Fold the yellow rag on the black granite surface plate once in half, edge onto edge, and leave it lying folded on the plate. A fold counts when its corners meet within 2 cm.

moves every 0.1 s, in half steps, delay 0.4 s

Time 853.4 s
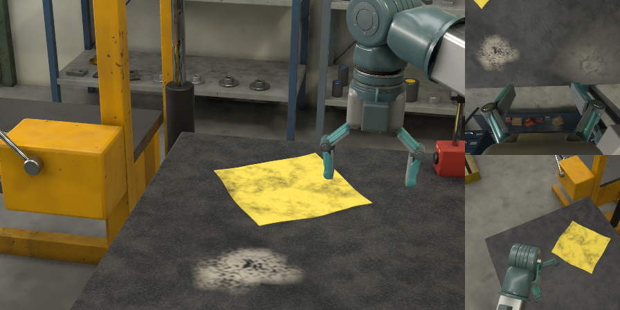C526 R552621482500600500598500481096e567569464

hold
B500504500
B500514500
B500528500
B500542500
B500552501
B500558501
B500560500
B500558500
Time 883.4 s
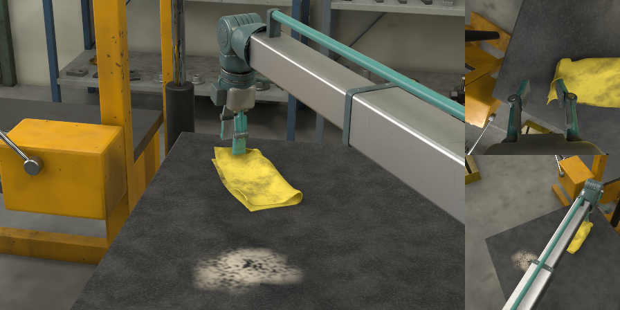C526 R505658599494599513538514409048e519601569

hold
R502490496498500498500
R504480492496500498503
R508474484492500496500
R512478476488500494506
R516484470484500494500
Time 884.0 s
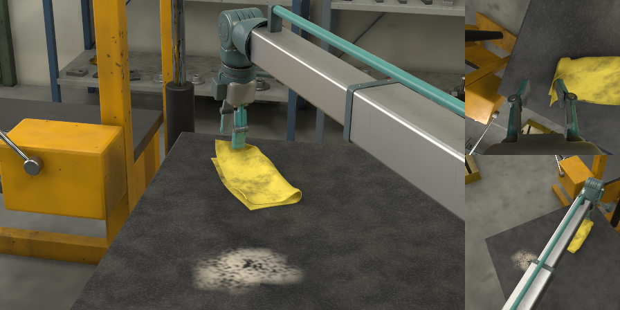C526 R505657600494599514538515409048e519600569

R516490470484500494500
R512494478488500494500
hold
hold
hold
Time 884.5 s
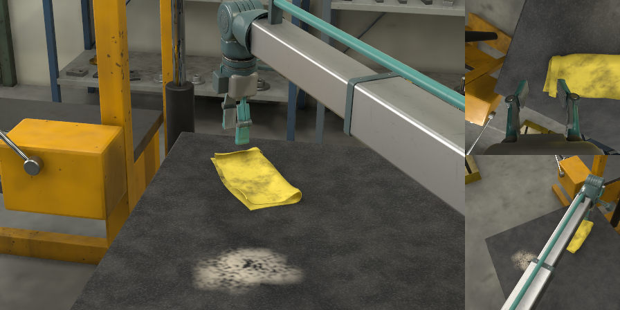C526 R508653595497600506538507408054e519596569

hold
hold
hold
R510504492500506500483
R520506484500514500467
R530508478502518500500
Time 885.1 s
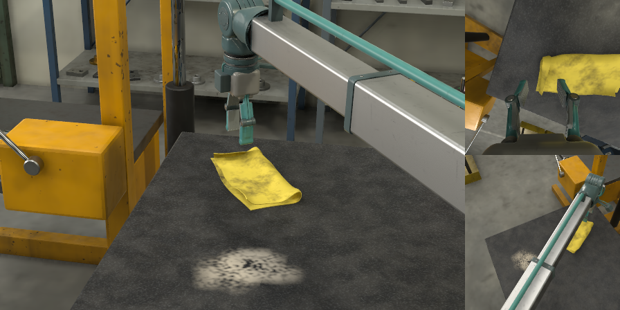C526 R509652593499600503538503408054e519596569

R532510478506520502460
R530516480508520502500
R526522482508518502482
R520528486508514502500
R514530490508508502500
R506522494506504502500
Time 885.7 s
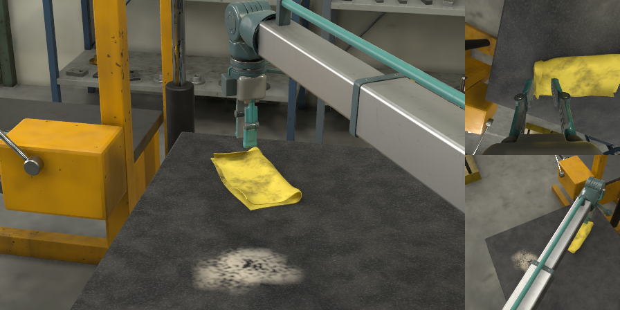C526 R513654590499600504529505404018e524598564

hold
hold
R500502500
hold
hold
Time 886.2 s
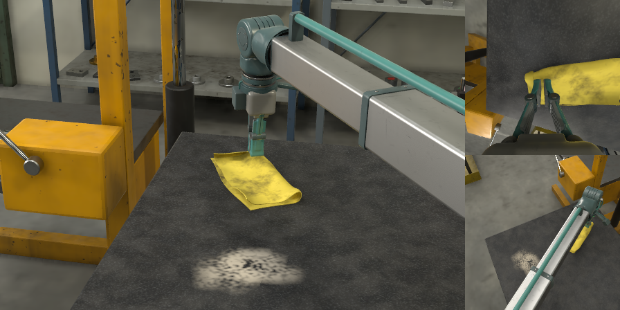C526 R517659587498599510521510403005e528602559

R502502498
R502506496500502500500
R502508496
R502512496
R500512498
R500514500
R500512500
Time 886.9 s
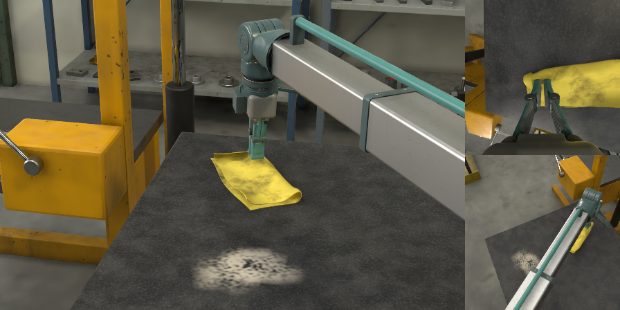C526 R517660587498599510520510403005e528603558

R500512500
R500512500
R500514500
R500512500500500500505
R500500500
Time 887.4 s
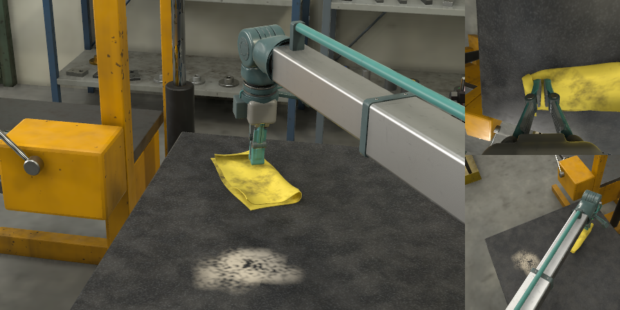C526 R517663587498599510520510403005e528606558

hold
hold
hold
hold
hold
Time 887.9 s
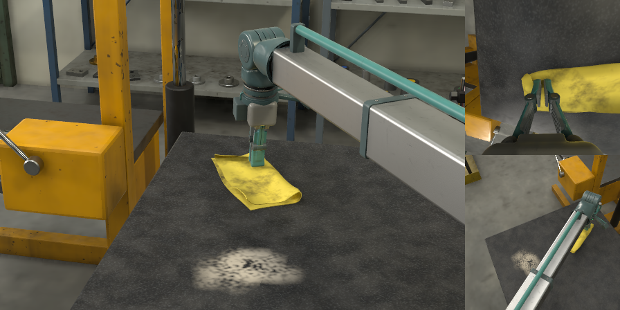C526 R517663587498599510520510403009e528606558

R500502502500500500507
R498500506500500500515
R498500510
R498500512500500500522
R498500512
R498502510500500500513
R498502512
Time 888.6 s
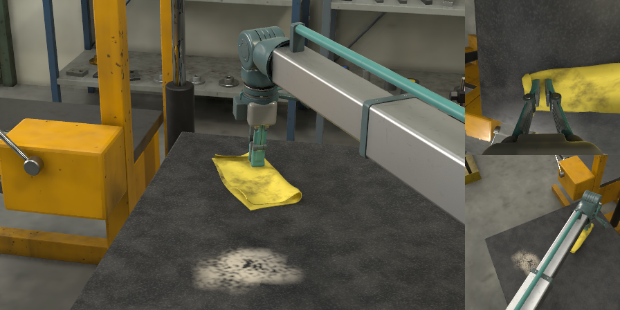C526 R517663587498599510520510403011e528606559

R496502512500500500511
R496502512
R498502512500500500509
R498502512
R498502510
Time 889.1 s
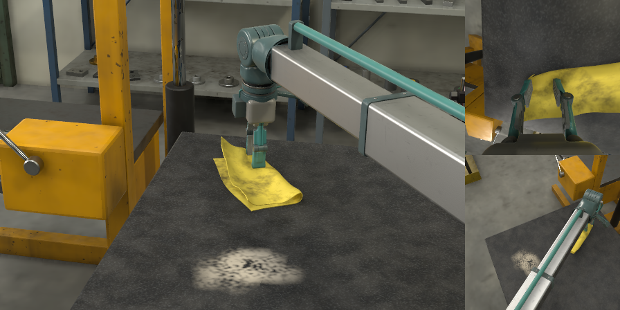C526 R517663589498599510520510403041e527606561

R498500508
R498502508
hold
hold
hold
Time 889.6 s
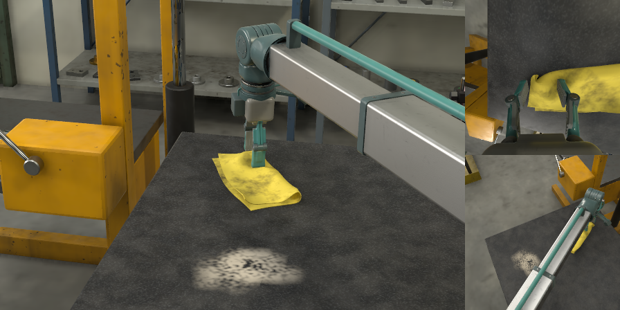C526 R516663592498599510520510403054e527606563

hold
R498480498498500500503
R496458494496498500510
R490428480496496498500
R484412464494494498518
R472408444494492498500
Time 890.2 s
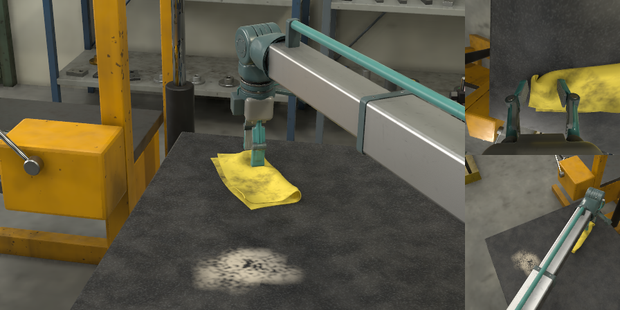C526 R516663592498600510520510403054e527605564

R464414430494490498520
R458426416492488498500
R456438410492488498515
R458454418492488498500
R466468432494490498500
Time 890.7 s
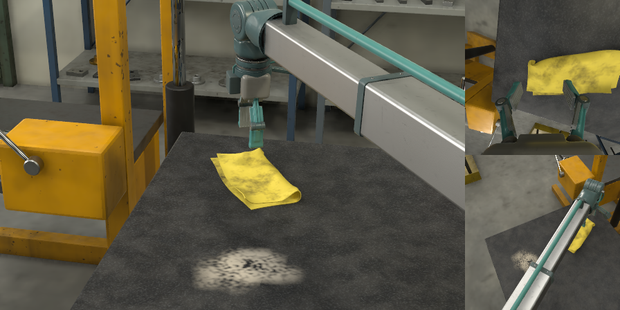C526 R512647586499600506524506403077e522590558

R478482456
hold
hold
hold
R500500500
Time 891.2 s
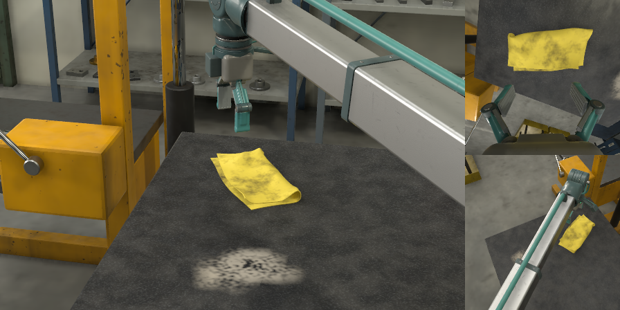C526 R504636569500600501532501405096e515581546

hold
R498504514498498500480
R496514540
R492528568498498500460
R490540590498498500460
R488548598504498502460
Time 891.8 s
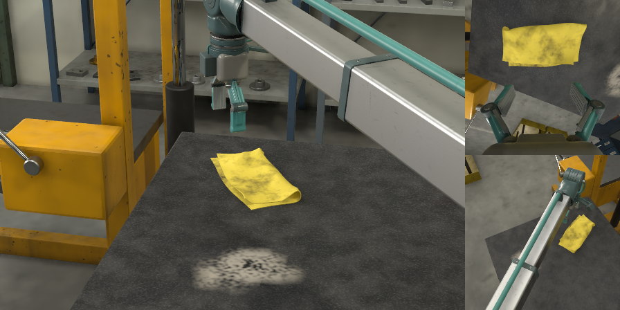C526 R503636568500600501532501405096e515581546

R488554600510498506460
R488564594520498510460
R490574588526498512460
R492576570526498512471
R494572548520498508500
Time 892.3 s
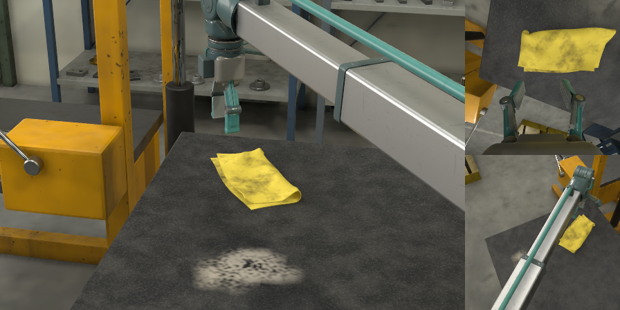C526 R501644585499600501534502406051e513588562

R496556526514498506500
R498532512
hold
R500504500
hold
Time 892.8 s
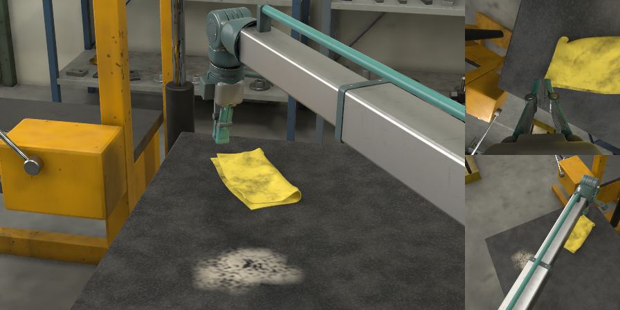C526 R499659599492598516535518408005e514602567

hold
hold
R502504500
R502508500
R502512500
R502512500500502500500
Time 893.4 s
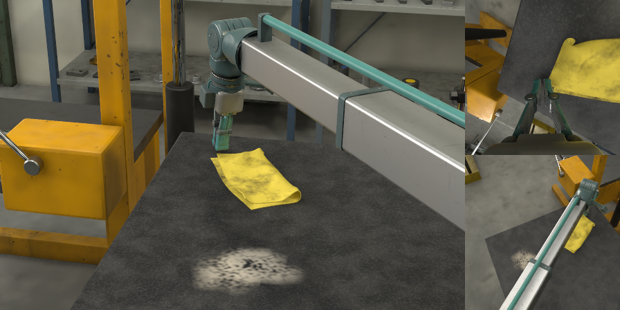C526 R499661600491598518535520408005e515604567

R500512500
R500512500
R500514500
R500500500
hold
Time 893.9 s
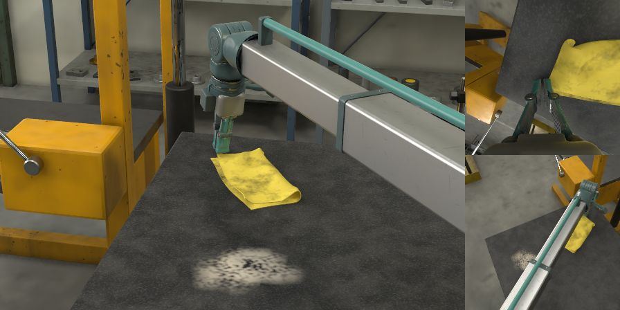C526 R500663600491598518534520408005e515606567

hold
hold
hold
hold
R496500496
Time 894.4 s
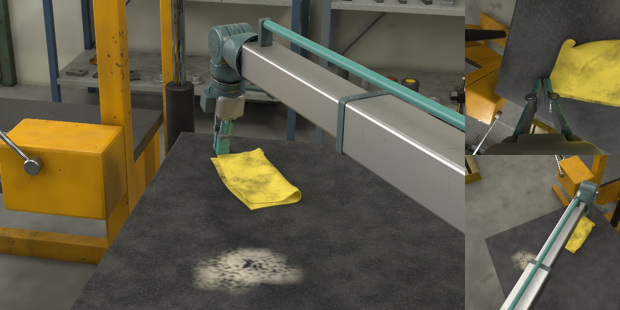C526 R500663600491598518534520408005e515607567

R492500494
R488500490
R488500490
R488502488
R488502490
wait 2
R498500498
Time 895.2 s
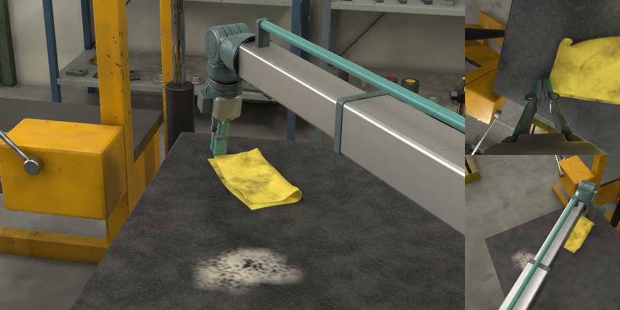C526 R498663598491598518534520408005e513607565

hold
hold
hold
R500492500
R500484500500502500505
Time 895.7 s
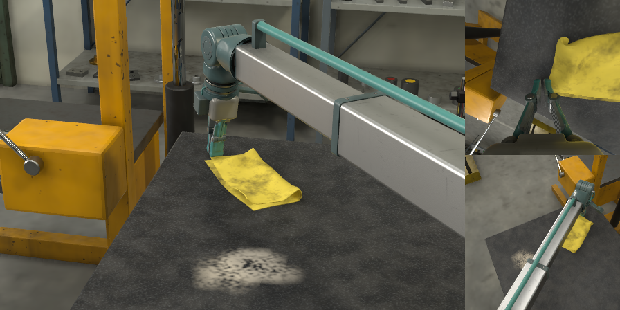C526 R497663597491598518534520408005e512607564

R498482500498514504500
R496484498494528508514
R496488496492540510500
R496490494492544510514
R496492494492546510500
R494494494492546512500
